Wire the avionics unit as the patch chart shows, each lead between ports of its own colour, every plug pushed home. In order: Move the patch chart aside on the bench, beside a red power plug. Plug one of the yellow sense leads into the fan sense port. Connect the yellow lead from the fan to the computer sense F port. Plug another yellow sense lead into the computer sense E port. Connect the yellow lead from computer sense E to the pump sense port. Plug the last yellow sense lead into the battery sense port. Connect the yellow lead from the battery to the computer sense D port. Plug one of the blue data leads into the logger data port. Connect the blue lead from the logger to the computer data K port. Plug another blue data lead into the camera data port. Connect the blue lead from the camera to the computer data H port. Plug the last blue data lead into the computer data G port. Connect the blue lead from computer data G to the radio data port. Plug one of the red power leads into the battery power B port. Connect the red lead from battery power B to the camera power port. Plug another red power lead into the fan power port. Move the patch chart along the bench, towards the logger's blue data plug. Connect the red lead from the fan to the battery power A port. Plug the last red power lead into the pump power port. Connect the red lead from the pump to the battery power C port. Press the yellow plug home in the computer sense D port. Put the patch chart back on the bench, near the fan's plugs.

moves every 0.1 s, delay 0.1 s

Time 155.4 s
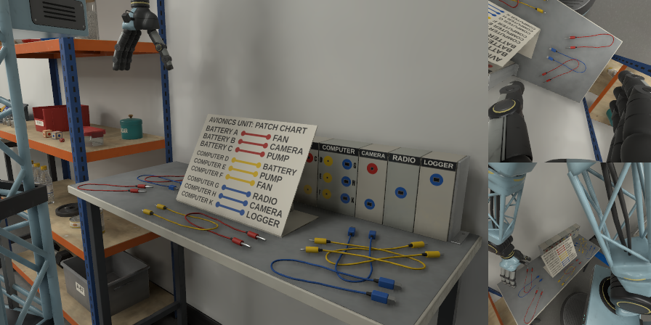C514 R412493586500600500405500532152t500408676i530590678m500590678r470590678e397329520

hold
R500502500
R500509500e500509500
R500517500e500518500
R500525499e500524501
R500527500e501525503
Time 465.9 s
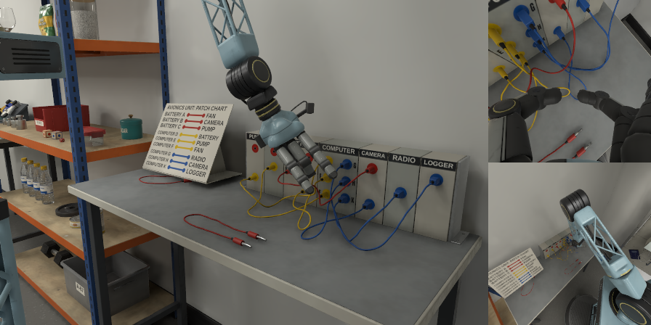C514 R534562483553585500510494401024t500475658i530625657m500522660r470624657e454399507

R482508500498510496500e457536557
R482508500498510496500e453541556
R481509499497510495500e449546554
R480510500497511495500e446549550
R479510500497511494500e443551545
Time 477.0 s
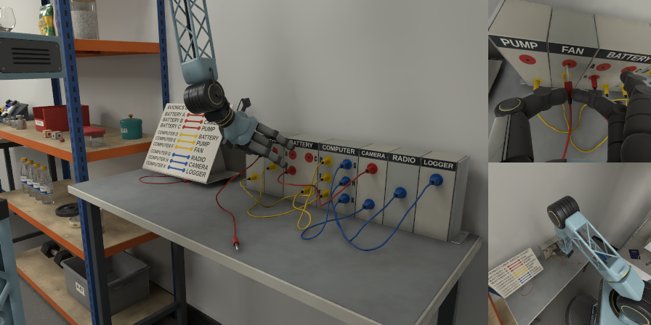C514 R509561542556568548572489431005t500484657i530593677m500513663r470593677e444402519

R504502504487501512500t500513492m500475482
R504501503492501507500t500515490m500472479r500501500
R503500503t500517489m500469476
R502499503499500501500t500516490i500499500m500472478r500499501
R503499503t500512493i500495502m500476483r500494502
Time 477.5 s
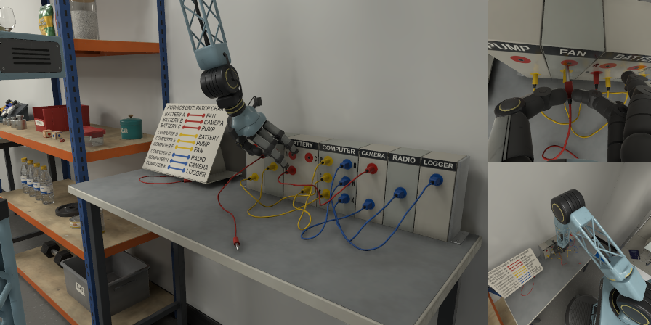C514 R511562544545582535572489431005t500484657i530595676m500513662r470595676e443395516

R504500503t500509495i500495502m500481487
R505500505t500510494i500498501m500480485r500499500
Rt500512493i500502499m500476482r500503499
Rt500514492i500503499m500473479
Rt500515492i500503499m500470476r500503499
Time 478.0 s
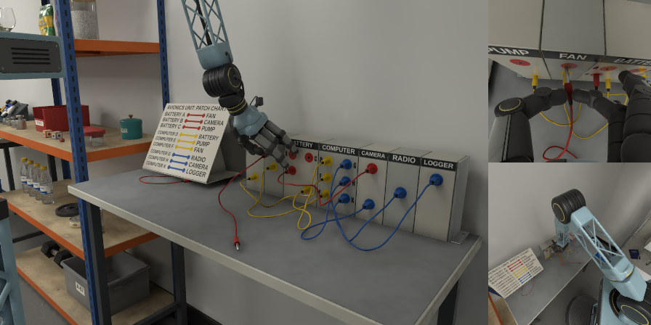C514 R512562545544583534572490432005t500485656i530591678m500513663r470591677e444395515

Rt500517490m500467472
Rt500518490m500465470
R501499502
R498499499
R497500496m500465469
R497501492t500516491m500466470
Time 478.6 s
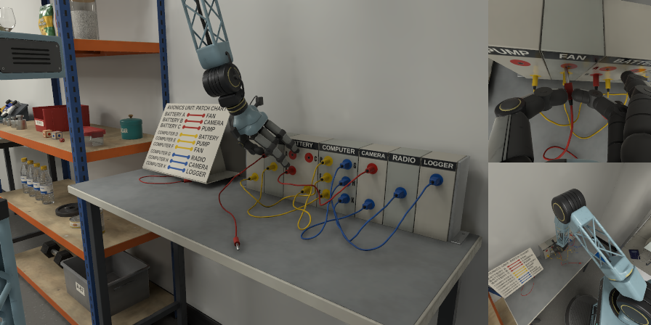C514 R512562545545583535572490432005t500485656i530594677m500514663r470594677e444395515

R499500491t500513493i500497501m500470475r500497501
Rt500510496i500494502m500474480r500493503
Rt500506498m500479484r500495502
Ri500499500r500499500
Rt500508496i500503499m500481486r500503499
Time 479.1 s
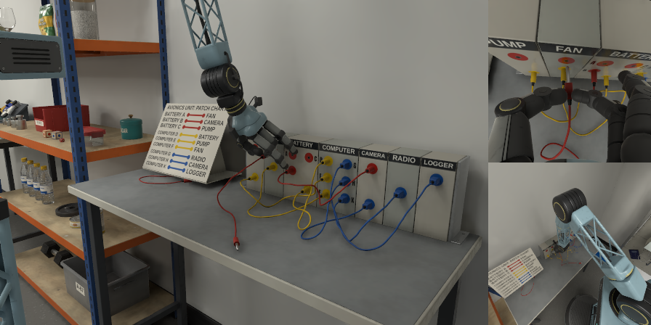C514 R511562542545582535572490432005t500484658i530589678m500512662r470589679e444395514

R500500500t500511493i500504499m500484489r500504498
R500500500499500501500i500504499m500487493r500504499
R500497503495500505500
R500494505490500509500
R501491506486500512500t500514491m500486492r500501499
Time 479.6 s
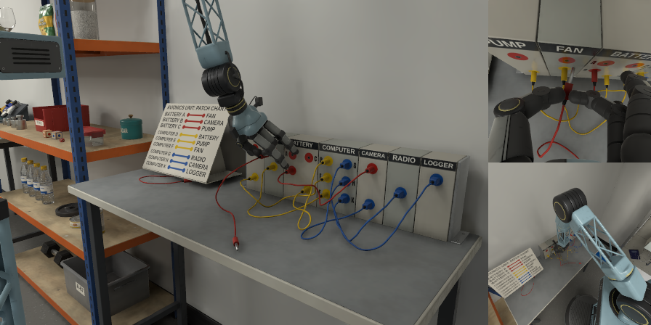C514 R511562542543584532572490432004t500481661i530594677m500509658r470594677e445394513

R502490506485500513500t500516489m500484490
R503492506490500509500t500517489m500483491
R503496504t500517489m500481489
R502499504t500518488m500478486
R502500503t500521486m500475483
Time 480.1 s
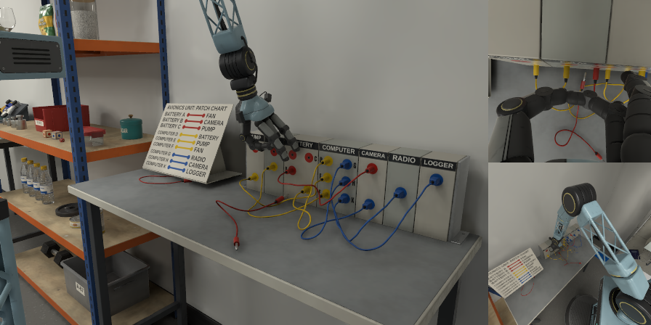C514 R512559545529594516574489434000t500486658i530594677m500504655r470595676e449389504

R503500503m500475482
R503500503t500521485m500474481
Rt500520485i500499500m500475481r500499501
Rt500516488i500494502m500479486r500492503
R500500500500500500500t500512491i500491503m500484490r500491503
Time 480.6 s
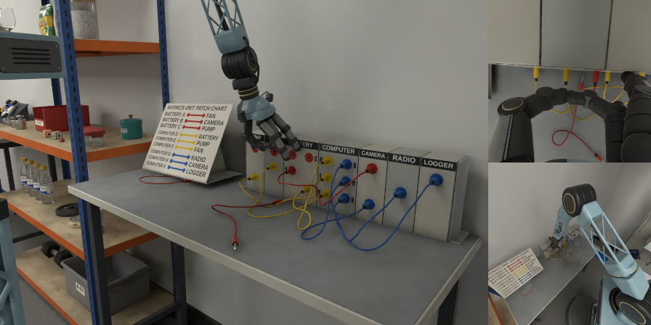C514 R513559546528595516574489433000t500487658i530594677m500504656r470595676e450390504

Rt500509493m500490494r500491503
Rt500505495i500491503m500495497r500491503
Rt500501498i500491503m500501501r500491503
Rt500499499i500499500m500504503r500503499
R498498498t500498499i500505498m500505503r500511497
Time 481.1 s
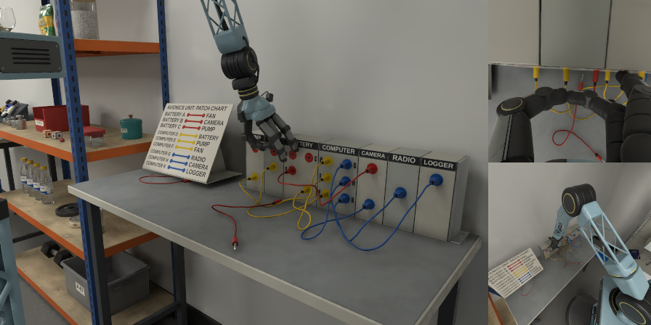C514 R513559546528595516573489433000t500486658i530586679m500504656r470582680e450390504

R491492490t500494499i500514495m500510503r500521492
R485487481500502500500t500489500i500526488m500516502r500528486
R483489477501509498500t500487500i500524487m500517501r500527484
R485496477502516497500t500491501i500520488r500522485
R488502479502519496500i500515489m500505500r500514489
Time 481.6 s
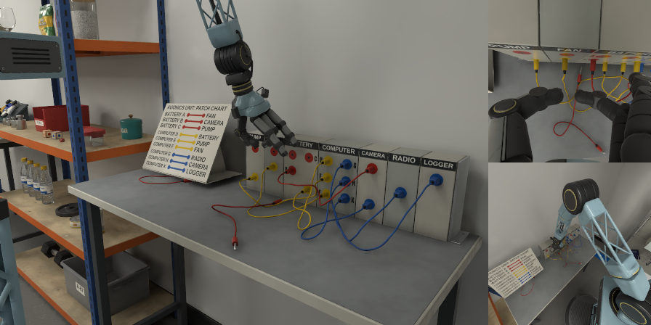C514 R508555539530594515570489429021t500476657i530608669m500521660r470611668e445384505

R491504478502519496500t500499500i500511491
R492505477502519495500
R492507477501520495500t500501500m500499500
R492508479500520495500i500504496
R493508479500519495500
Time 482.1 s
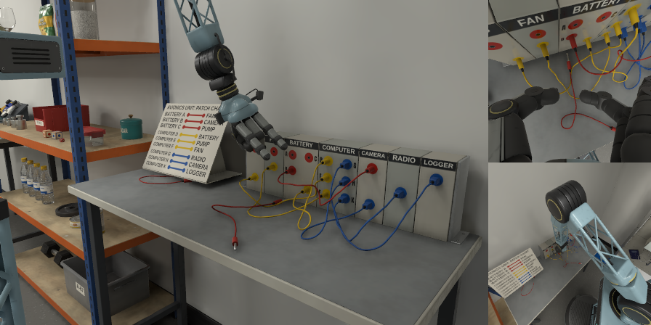C514 R503557528541591507541489410030t500472657i530621660m500526660r470625657e431386519

R493509478500519495500t500501500m500499500
R493509478500519494500
R492509479499520494500
R493509479499520495500
R493509479498519495500
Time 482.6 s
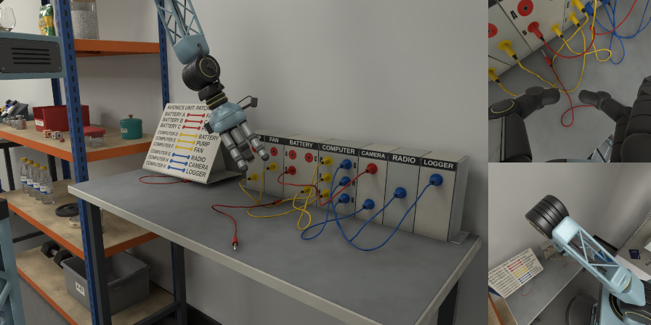C514 R499561516548587492507488401028t500473658i530621660m500524660r470625657e417396534

R494510479498519495500
R494510480498519495500
R494510480497519495500
R495511479497519495500
R494511480497519496500
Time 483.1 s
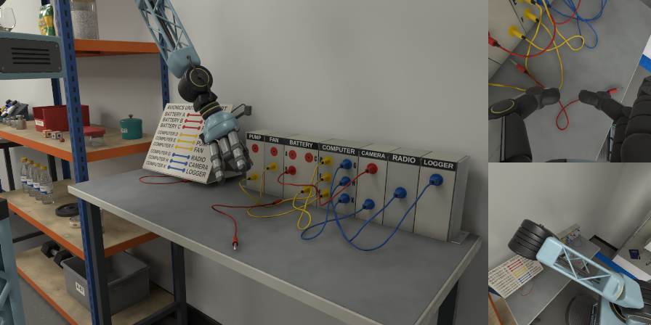C514 R496566505550583473472486405028t500473658i530621660m500524660r470625657e403411546

R494510479497519496500e470544519
R495510479496519496500e474545516
R495511479496520496500e476547514
R495511479496520497500e476553512
R495511479496519497500
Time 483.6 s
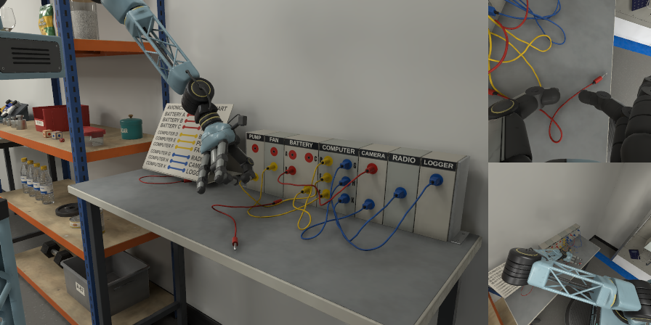C514 R493571494543577453440485421028t500473658i530621660m500524660r470625657e390433555

R495511479495519497500e482556506
R496510479495519498500
R496511479495519498500e487560500
R496511479495519498500e489562497
R495513480495519499500e496559494
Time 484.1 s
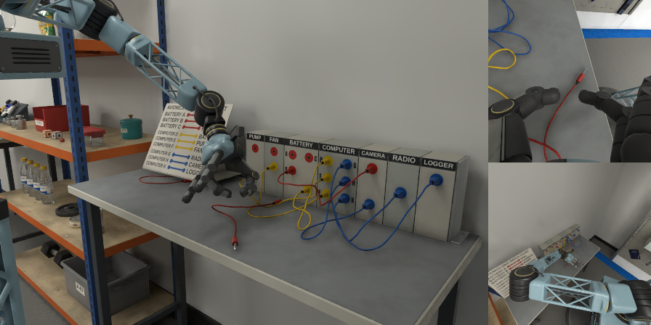C514 R491576482527571435416484448028t500473658i530622660m500524660r470625657e382461558

R497512480496519499500e508551491
R498514481496518500500e511548489
R498513486496515500500e513535490
R499512492497511500500e512528491
R500511495498510500500e507536488
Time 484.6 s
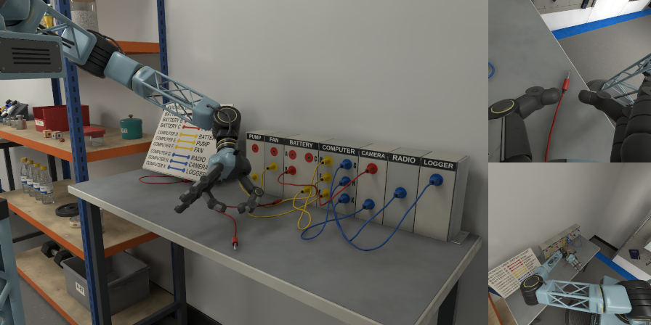C514 R488582473505565424404483478028t500473658i530622660m500524660r470625657e384487553

R500510496498508501500e501539487
Re500524491
R500501499500501500500
hold
hold
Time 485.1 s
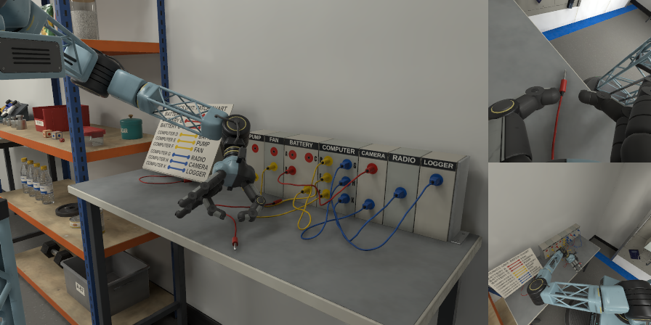C514 R488586471497563422402482489028t500473658i530622660m500524660r470625657e385500549

R503507490500495500500e500500500
R505515481500491500500e500501500
R503521481500492500500e504501499
R502523490500495500500e505504498
R501521496e505503498
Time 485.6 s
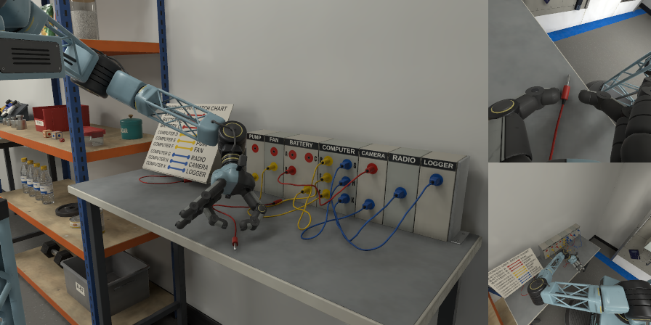C514 R489591466503563423403482481028t500473658i530622660m500524660r470625657e385500549

R500517498e506503498
R500508500e504499500
hold
Rt500499501
hold
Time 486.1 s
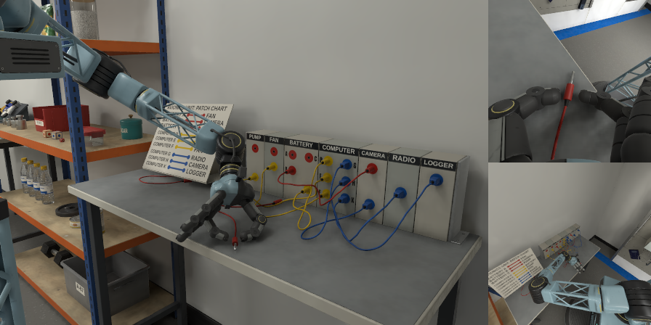C514 R490597465506563423403484480027t500474657i530622660m500524660r470625657e387500549

Rt500499502
R499503501
R499502502t500501501i500503497m500499500
R499502502t500504501m500495501
R499502502m500495500
Rt500504500m500495500
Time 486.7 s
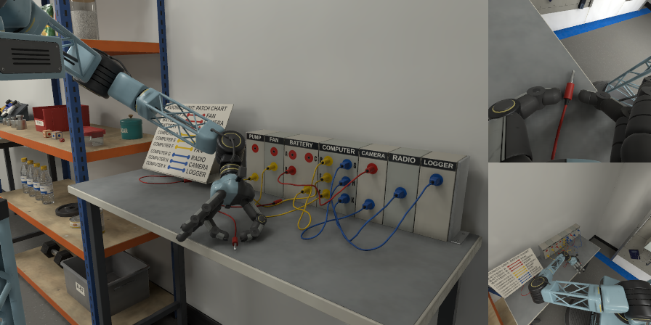C514 R490597465505563423403484480024t500475658i530621660m500523660r470625657e387500549

Rt500504500m500495500
Rm500495500
Rt500504500m500495500
Rt500504500m500495500
Rt500504500m500495500
